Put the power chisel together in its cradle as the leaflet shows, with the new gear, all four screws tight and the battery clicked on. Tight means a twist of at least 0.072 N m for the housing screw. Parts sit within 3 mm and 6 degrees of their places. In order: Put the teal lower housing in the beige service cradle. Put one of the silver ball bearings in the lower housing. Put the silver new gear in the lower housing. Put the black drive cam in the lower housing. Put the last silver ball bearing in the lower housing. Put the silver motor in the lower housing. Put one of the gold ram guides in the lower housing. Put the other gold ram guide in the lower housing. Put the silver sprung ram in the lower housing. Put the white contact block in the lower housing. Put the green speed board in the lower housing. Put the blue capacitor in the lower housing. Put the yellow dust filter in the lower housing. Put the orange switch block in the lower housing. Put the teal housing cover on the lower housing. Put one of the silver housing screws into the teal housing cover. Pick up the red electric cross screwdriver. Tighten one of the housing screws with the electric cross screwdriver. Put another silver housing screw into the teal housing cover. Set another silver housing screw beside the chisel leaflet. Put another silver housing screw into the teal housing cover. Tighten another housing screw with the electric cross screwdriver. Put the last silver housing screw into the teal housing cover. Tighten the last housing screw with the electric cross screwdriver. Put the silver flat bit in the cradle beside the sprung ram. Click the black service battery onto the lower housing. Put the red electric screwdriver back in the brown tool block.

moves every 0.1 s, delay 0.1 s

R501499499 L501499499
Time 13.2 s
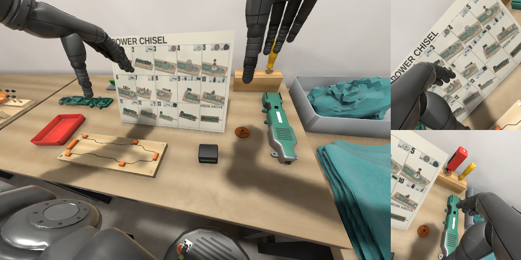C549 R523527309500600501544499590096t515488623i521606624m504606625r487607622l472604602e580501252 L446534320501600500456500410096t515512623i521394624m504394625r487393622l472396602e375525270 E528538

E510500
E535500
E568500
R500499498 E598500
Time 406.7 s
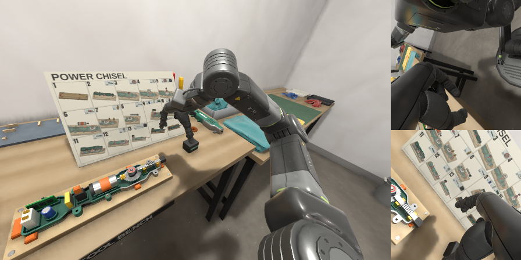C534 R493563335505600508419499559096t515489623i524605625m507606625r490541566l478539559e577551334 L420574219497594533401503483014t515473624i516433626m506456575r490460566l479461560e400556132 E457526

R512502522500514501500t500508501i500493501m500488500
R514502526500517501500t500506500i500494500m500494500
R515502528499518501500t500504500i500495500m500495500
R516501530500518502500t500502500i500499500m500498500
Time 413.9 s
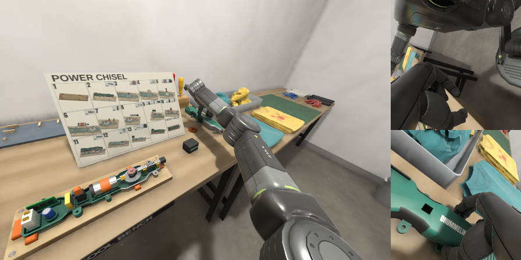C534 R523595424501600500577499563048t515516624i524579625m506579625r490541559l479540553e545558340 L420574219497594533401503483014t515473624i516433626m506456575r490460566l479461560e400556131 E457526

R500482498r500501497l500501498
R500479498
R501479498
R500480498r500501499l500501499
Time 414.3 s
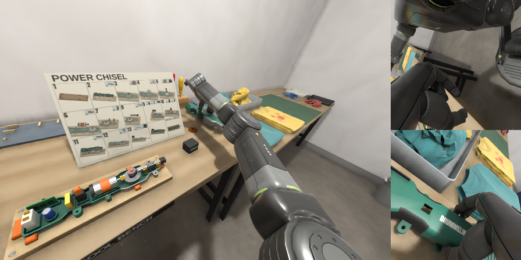C534 R523588423501600500577499563048t515516624i524579625m506579625r490541557l479541551e544554340 L420574219497594533401503483014t515473624i516433626m506456575r490460566l479461560e400556131 E457526

R500485498
hold
R500497499
hold
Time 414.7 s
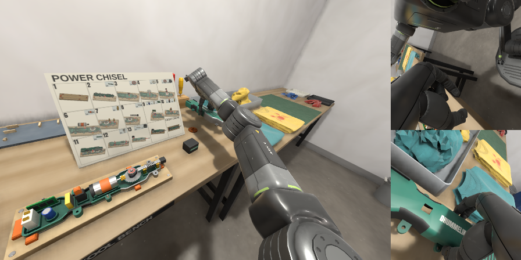C534 R523585423501600500577499563048t515516624i524579625m506579625r490542556l479542551e544552340 L420574219497594533401503483014t515473624i516433626m506456575r490460566l479461560e400556131 E457526

hold
R503496494500496500500
R505494487500492500500
R509493480500488500500
R510494476500485501500
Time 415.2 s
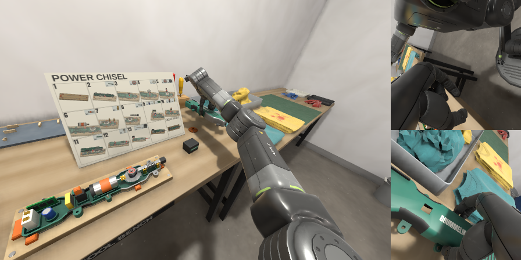C534 R524583420501600501572499569048t515516624i524579625m506579625r490542556l479542551e554554340 L420574219497594533401503483014t515473624i516433626m506456575r490460566l479461560e400556131 E457526

R510493476500484501500
R510493477500484500500
R510493477500484500500
R510493476499484500500
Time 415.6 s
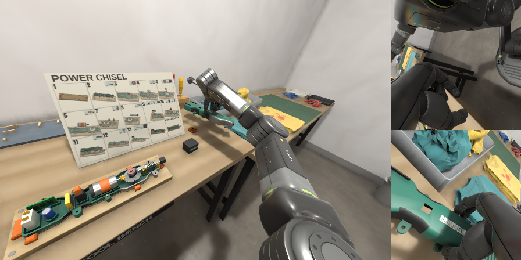C534 R528581411501600501555498584048t515516624i524579625m506579625r490542556l479542551e571556336 L420574219497594533401503483014t515473624i516433626m506456575r490460566l479461560e400556131 E457526

R511493476499484501500
R510493476500484501500
R507493475500484500500
R502493474500484500500
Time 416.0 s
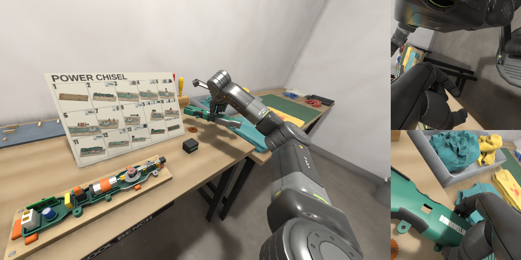C534 R533579400501600501531499595048t515516624i524579625m506579625r490542556l479542551e584557330 L420574219497594533401503483014t515473624i516433626m506456575r490460566l479461560e399556131 E457526

R495494471499484500500
R490495470499484500500
R488496470499484500500
R488496471500483501500
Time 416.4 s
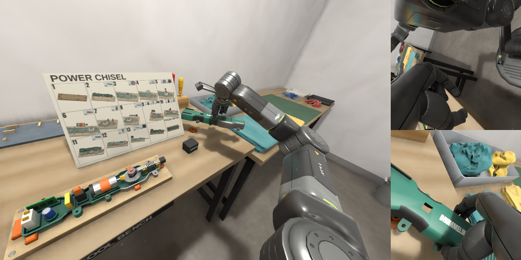C534 R530578389501600501512499599048t516516624i523579625m506578625r490542556l479542551e592557326 L420574219497594533401503483014t515473624i516433626m506456575r490460566l479461560e399556131 E457526

R488495471500483501500
R488496471500484500500
R488496472499484500500
R488495473499484500500
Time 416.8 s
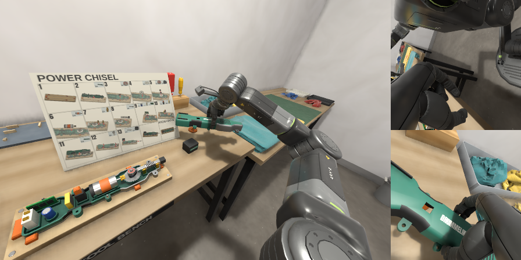C534 R525577377500600502488499599048t516516624i523579625m506579625r490542556l479542551e596556323 L420574219497594533401503483014t515473624i516433626m506456575r490460566l479461560e399556132 E457526

R487494472500484500500
R487496471500484500500
R484497469499484501500
R479497467499485501500
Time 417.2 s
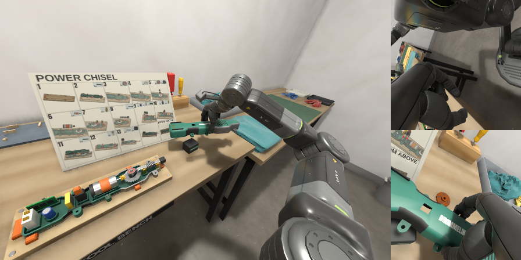C534 R520576366500600501465499594048t516516624i523579625m506579625r490542556l479542551e599556321 L420574219497594533401503483014t515473624i516433626m506456575r490460566l479461560e399556132 E457526

R471497467500489500500
R465498467500492500500
R462499468499493501500
R463500469499493501500
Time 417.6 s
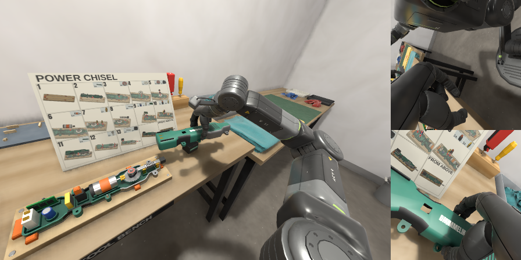C534 R506575350499600501450499587048t515516624i524579625m506579625r490542556l479542551e592556326 L420574219497594533401503483014t515473624i516433626m506456575r490460566l479461560e400556132 E457526

R464500469499494500500e470497520
R464498468499494500500
R464496468499494501500t500526494m501486496r499501499
R464496468500493501500
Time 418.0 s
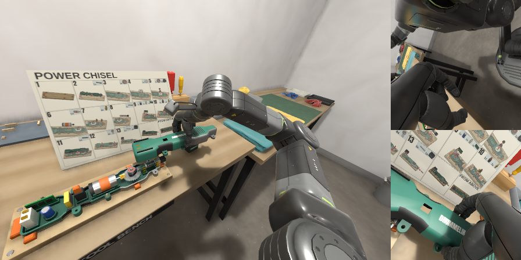C534 R494574338499600500444500583048t515516624i524579625m506579625r490542556l479542551e578553333 L420573218497594533401503483014t515473624i516433626m506456575r490460566l479461560e400556131 E457526

R464498469500494501500
R463499469499495500500
R462500468499496500500
R462501467
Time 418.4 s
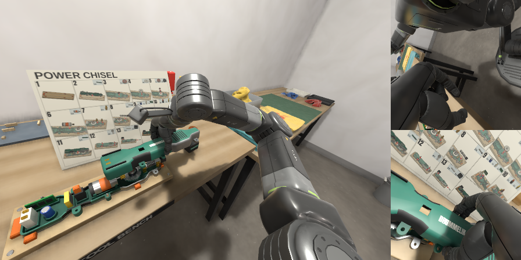C534 R478574325499600499437500578048t514515624i524578625m507579625r489543556l478542551e559552339 L420573218497594533401503483014t515473624i516433626m506456575r490460566l479461560e400556132 E457526

R462501466500499501500e449485503
R462501468e452480499
R464502470t503526494e454477494
R464505471e455480492
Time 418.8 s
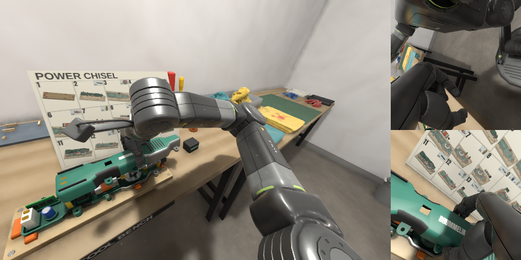C534 R462575312498600499436500577048t514515624i524578625m507579625r489543556l478542551e538545339 L420573218497594533401503483014t515473624i516433626m506456575r490460566l479461560e400556132 E457526

R472504477
R483505485
R493502493
hold
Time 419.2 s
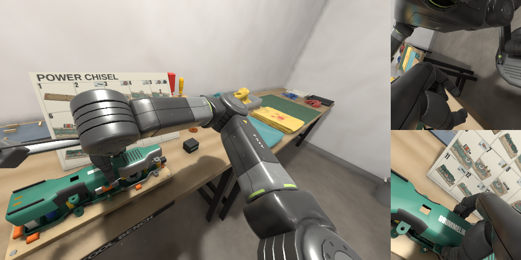C534 R451578303499600499436500577048t515515624i524578625m507578625r489543556l478542551e527542337 L420574219497594533401503483014t515473624i516433626m506456575r490460566l479461560e400556132 E457526

hold
hold
hold
hold
R502499500
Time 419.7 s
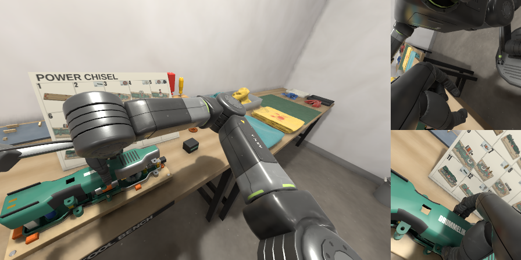C534 R451578303498600499436499577048t515515624i524578625m507578625r489543556l478542551e527542337 L420574219497594533401503483014t515473624i516433626m506456575r490460566l479461560e400556132 E457526

R503499500
hold
Rt503527494i498487498m499486496
hold
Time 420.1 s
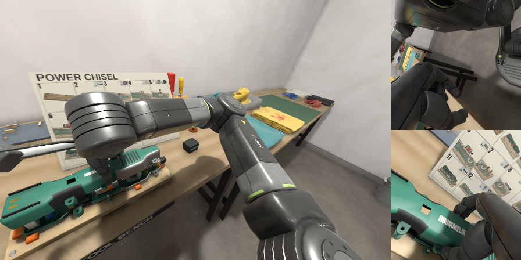C534 R451578303498600499436499577048t515515624i524579625m507578625r489543556l478542551e527543337 L420574219497594533401503483014t515473624i516433626m506456575r490460566l479461560e400556132 E457526

hold
E509504
E533515
E565528
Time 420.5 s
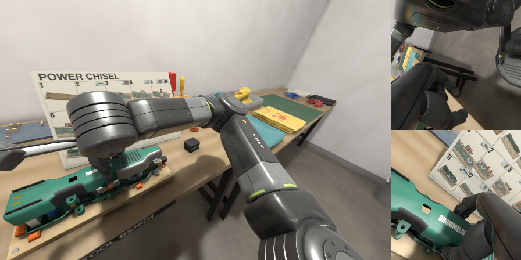C536 R457577307498600499441499581048t516515624i523579625m507578625r489543556l478542551e535542335 L419573225500594533401503490014t515473624i516433626m506456575r490460566l479461560e394555139 E461528

E592540
E601544
E588538
E558525
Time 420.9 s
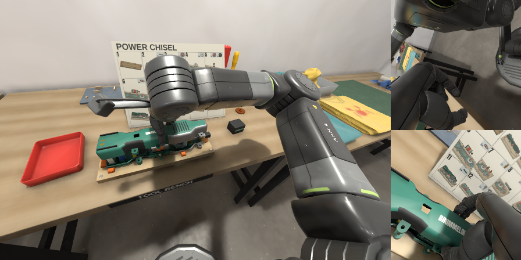C547 R488573318498600500473499596048t516515624i523579625m507578625r489543556l478542551e570537318 L424569254511594531403503525014t515473624i516433626m506456575r490460566l479461560e370551183 E482536

hold
hold
hold
hold
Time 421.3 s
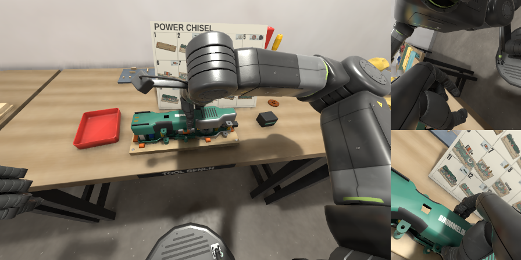C550 R497572320498600500483499599048t516515624i523579625m507578625r489543556l478542551e579536311 L427568262514594530406503535014t515473624i516433626m506456575r490460566l479461560e366549197 E487539

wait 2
R502503500499500502500
R503508501498499504500
R503511501
R503510500
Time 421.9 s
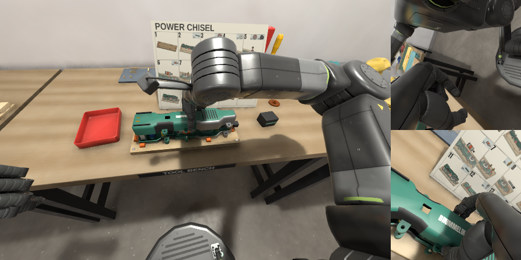C550 R497575320495600498482501598048t516515624i523579625m507578625r489543556l478542551e582539311 L427568263514594530406503535014t515473624i516433626m506456575r490460566l479461560e366550197 E487539

R501505499
hold
hold
Rt501527494i499487498
R501499499
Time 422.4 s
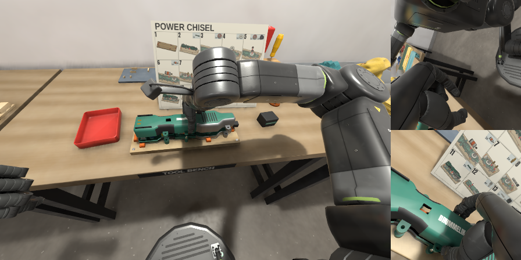C550 R497577320495600498482501598048t516515624i523579625m507578625r489543556l478542551e582540311 L427568262514594530406503535014t515473624i516433626m506456575r490460566l479461560e366549197 E487539

R501501498501500501500
R500502498
R500504499
R501504500
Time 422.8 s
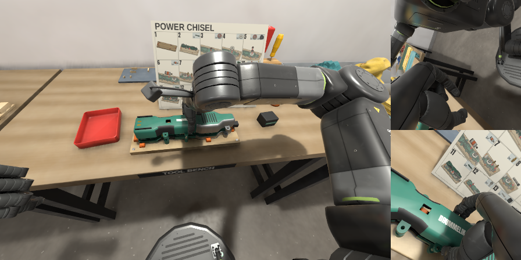C550 R497578320494600499482500598048t515515624i523579625m507578625r489543556l478542551e582541311 L427568262514594530406503535014t515473624i516433626m506456575r490460566l479461560e366549197 E487539

hold
hold
R501499499
hold
hold
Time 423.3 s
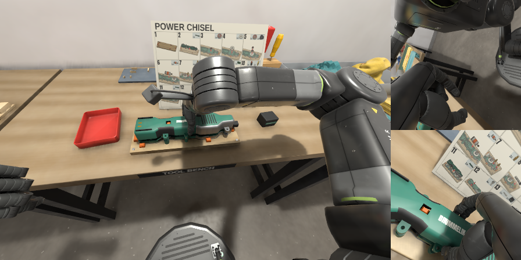C550 R497579320494600499482500598048t515515624i523579625m507578625r489543556l478542551e582541311 L427568263514594530406503535014t515473624i516433626m506456575r490460566l479461560e366549197 E487539

R502499499
R502499498501501501500
R502500498
R501502499
R501502500
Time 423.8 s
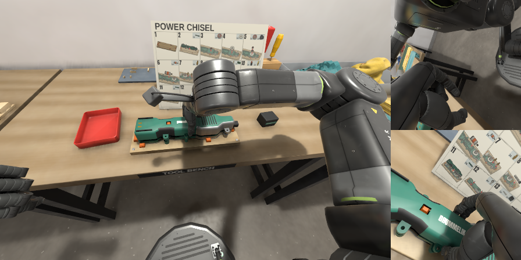C550 R497580320493600500483499599048t515515624i523579625m507578625r489543556l478542551e582542311 L427568263514594530406503535014t515473624i516433626m506456575r490460566l479461560e366550197 E487539

R501502500
hold
hold
hold
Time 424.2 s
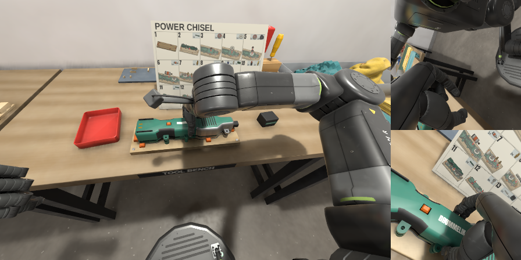C550 R497581320493600500483499599048t515515624i523579625m507578625r489543556l478542551e582542311 L427568262514594530406503535014t515473624i516433626m506456575r490460566l479461560e366549197 E487539

R501499500
R501501500500500501500
R501502500
R501503499
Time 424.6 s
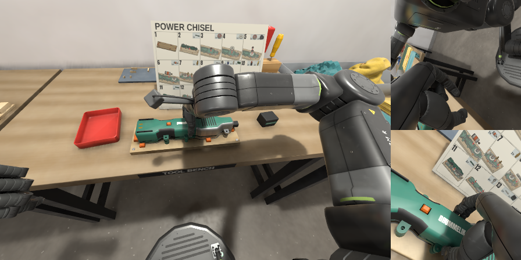C550 R497582320493600500483499599048t515515624i523579625m507578625r489543556l478542551e583543311 L427568263514594530406503535014t515473624i516433626m506456575r490460566l479461560e366549197 E487539

R501502499
R501502499
R501503499t502525494i499487498m499486497
hold
